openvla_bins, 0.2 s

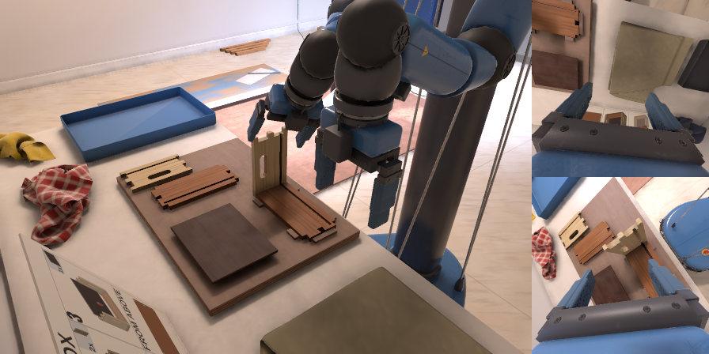R 21 -82 851, -32 50 80, 95 9 31, 94. L 116 28 580, 1 83 56, 57 46 -68, 94. Base. Camera 617, -1 -83 -56

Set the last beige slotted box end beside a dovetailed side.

115 118 123 108 138 140 255 128 128 128 128 128 128 255 128 128 128
